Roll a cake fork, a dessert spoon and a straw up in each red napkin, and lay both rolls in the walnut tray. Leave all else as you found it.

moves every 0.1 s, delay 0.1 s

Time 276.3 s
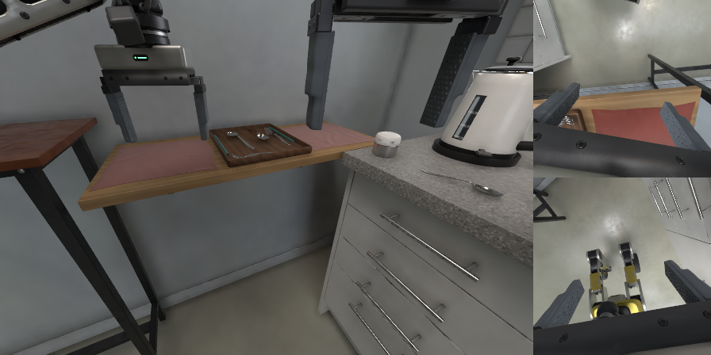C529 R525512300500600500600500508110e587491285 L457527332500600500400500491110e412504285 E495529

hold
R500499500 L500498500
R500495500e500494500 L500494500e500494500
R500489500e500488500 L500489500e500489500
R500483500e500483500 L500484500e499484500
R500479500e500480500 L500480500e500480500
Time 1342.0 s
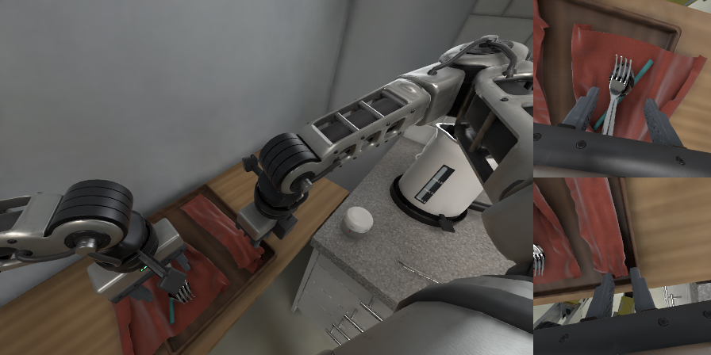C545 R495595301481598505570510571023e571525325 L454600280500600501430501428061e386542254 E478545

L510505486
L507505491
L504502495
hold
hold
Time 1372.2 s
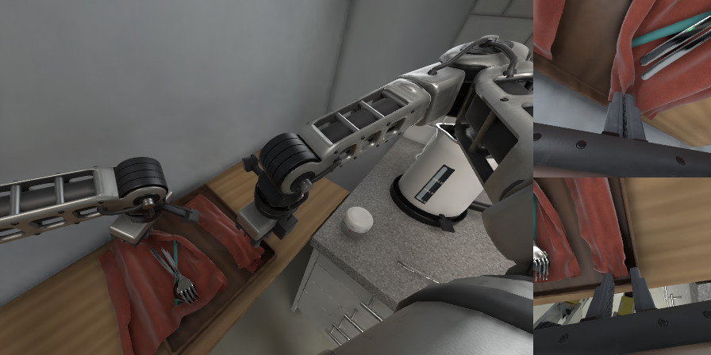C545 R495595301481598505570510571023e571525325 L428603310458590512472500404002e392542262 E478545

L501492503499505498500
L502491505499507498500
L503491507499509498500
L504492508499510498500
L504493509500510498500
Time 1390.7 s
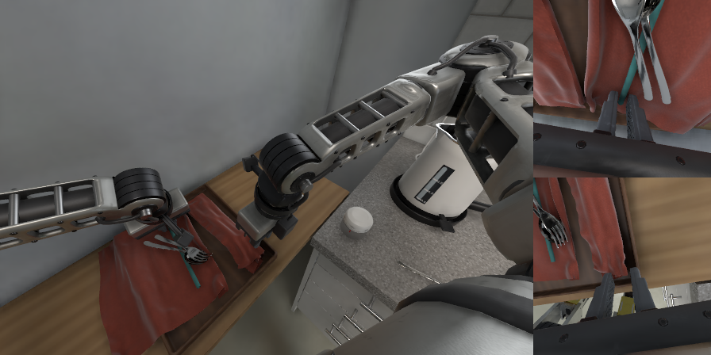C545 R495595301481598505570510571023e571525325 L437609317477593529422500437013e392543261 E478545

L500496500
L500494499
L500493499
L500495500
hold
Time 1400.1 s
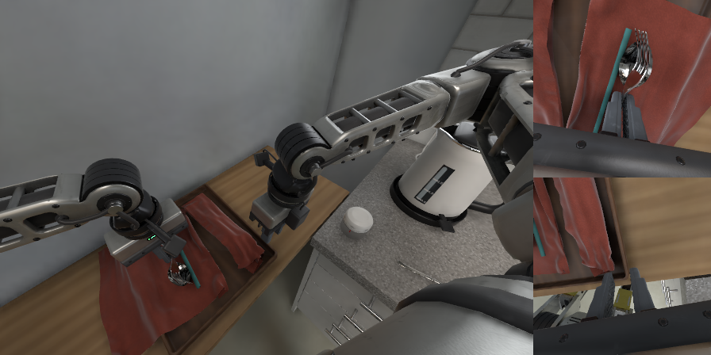C545 R501596303482598497569515571022e579526322 L448605295500600500426500433005e388545256 E478545

L501504500500506500500
L500502500500504500500
hold
L500500499
hold
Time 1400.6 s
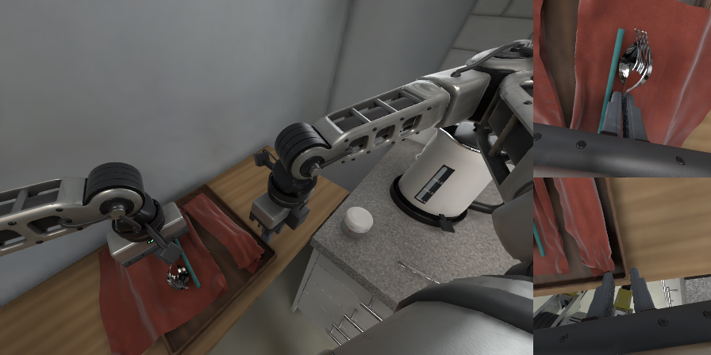C545 R501596303482598497569515571022e579526322 L448606295500600500421500438005e388545256 E478545

L500500500
hold
L500500500
L500501500
L500503500500499500500
L500503500500498500500
L500503501
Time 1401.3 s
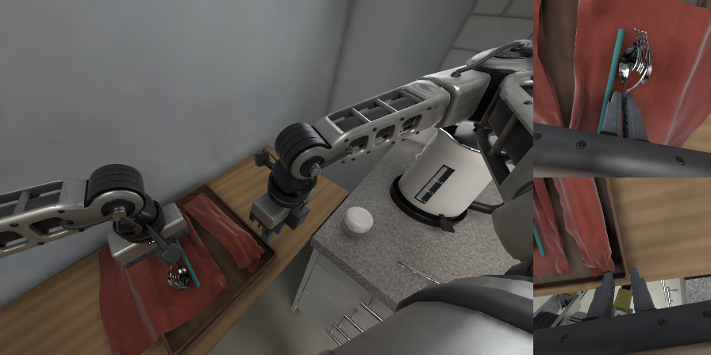C545 R501596303482598497569515571022e579526322 L448607295500600500422500437005e388546255 E478545

L500503501500499500500e501498502
L501503500499499500500
L501501500500499500500
hold
hold
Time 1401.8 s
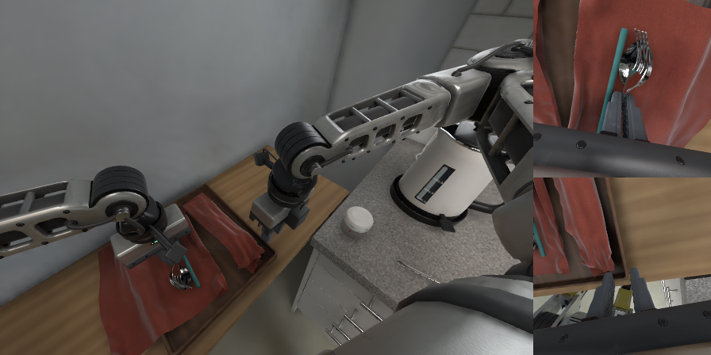C545 R501595303482598497569515571022e579526322 L448608295500600500423500436005e388545256 E478545

hold
L500500500500500500514
L500500500500500500504
hold
hold
L500500500500500500503
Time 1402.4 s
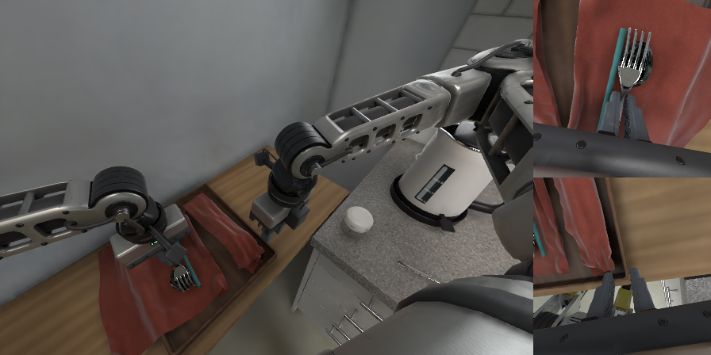C545 R501595303482598497569515571022e579526322 L448608295500600500423500436008e388545256 E478545

hold
hold
hold
L500500501500500500503
L500499501
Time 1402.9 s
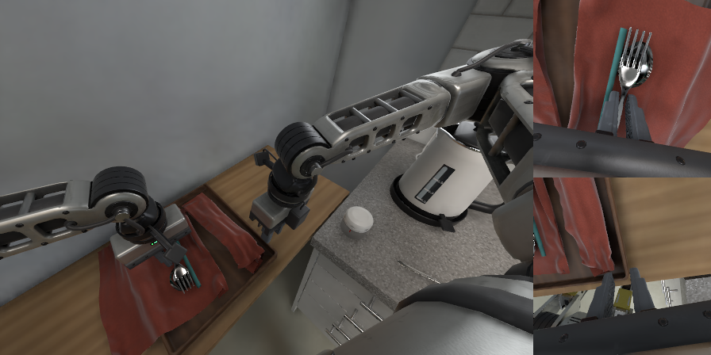C545 R501595303482598497569515570022e579526322 L448608295500600500423500436014e388545256 E478545

hold
L500499500
hold
hold
L500496500499500500504
L499491501499500500503
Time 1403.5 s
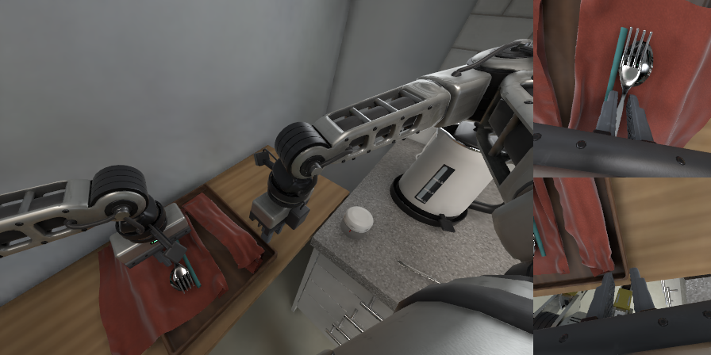C545 R501595303482598497569515571022e579526322 L448607295500600500423500436014e388545256 E478545

L498488502501500501500
L497487504502500502500
L497487511503500503500
L497488519505500504500
R497500498 L495491524505500504500
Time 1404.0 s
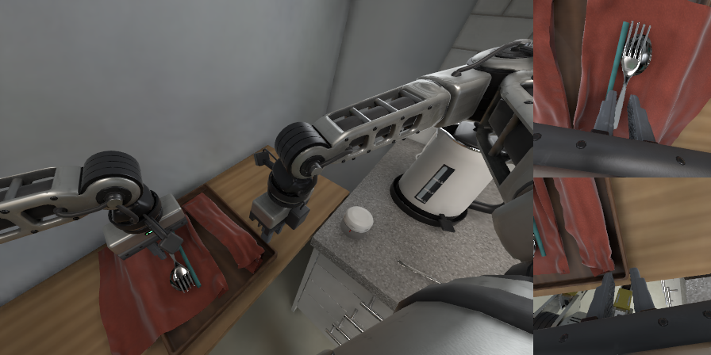C545 R501595303482598497569515571022e579526322 L447600299497600503423500436017e389541258 E478545

R494500494500499499500 L494494527506501505500
R490501490500499498500 L494497526506501505500
R488501487500500497500 L495499525505501504500
R486501484500500497500 L494500524505500504500
R485501482500500497500 L494501524506501504500
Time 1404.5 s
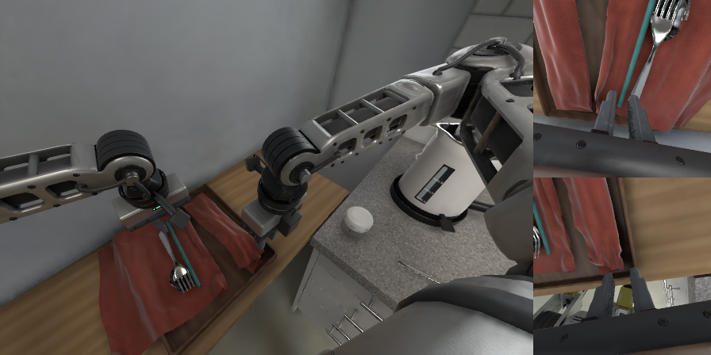C545 R496596298486599497569512571022e568525326 L444598313488598513423500437017e393539263 E478545

R484501482501500497500 L495502522506501504500
R484501483501499496500 L496503520505501504500
R484503484500499496500e464498503 L497503515503500503500
R484505484500500496500e463498501 L498502509502500502500
R484507483501500497500 L499501504
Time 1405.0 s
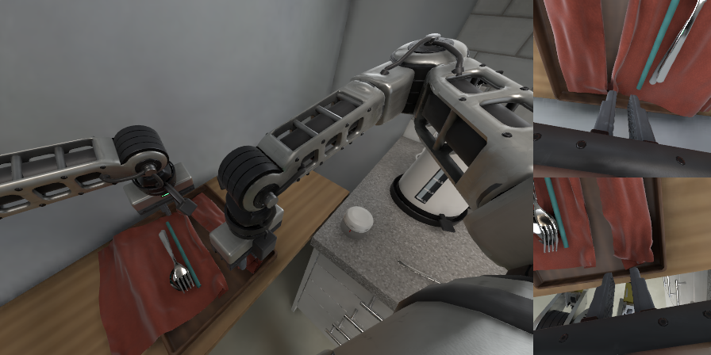C545 R488597289493600498569507572022e548525328 L442599323482596521422499437017e396539266 E478545

R484509483501500497500 L500501501501500500500
R486509485501500496500
R488507487501500497500
R491505490500500498500
R494504493500500499500
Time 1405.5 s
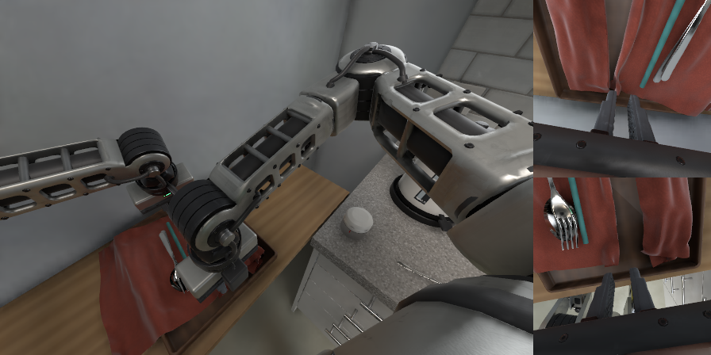C545 R480601281499600500570501572022e532528326 L442600324482596522422500437017e396540266 E478545

hold
hold
hold
R499501501500501500500
R499502502500502500500 L500502501
